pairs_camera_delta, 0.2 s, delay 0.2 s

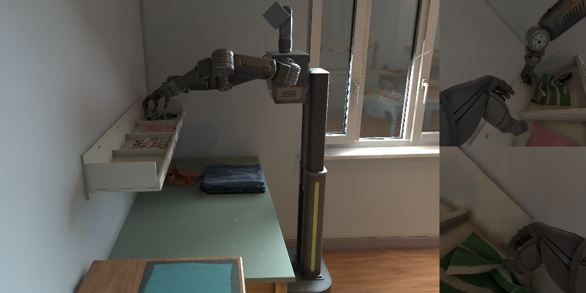R -393 -203 2173, -23 92 30, -97 -22 -6, 25, tips 13 21 104, 18 58 105, 4 58 105, -11 58 102, -23 60 91. L -294 -221 1961, -30 71 64, 56 67 -49, 56, tips 13 -5 104, 18 -74 105, 3 -74 105, -11 -74 102, -24 -76 91. Base. Camera 867, -2 -95 -31

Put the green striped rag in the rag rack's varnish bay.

R: position x=+8 y=-21 z=-7 rotation rx=+0.0 ry=-0.7 rz=+2.2 grip=+1 thumb thumb_x=+0 thumb_y=+0 thumb_z=+0 index index_x=+0 index_y=+1 index_z=+0 middle middle_x=+0 middle_y=+0 middle_z=+0 ring ring_x=+0 ring_y=+0 ring_z=+0 little little_x=+0 little_y=+0 little_z=+0 | L: position x=+0 y=+0 z=+0 grip=-1 thumb thumb_x=+0 thumb_y=+0 thumb_z=+0 index index_x=+0 index_y=+0 index_z=+0 middle middle_x=+0 middle_y=+1 middle_z=+0 ring ring_x=+0 ring_y=+0 ring_z=+0
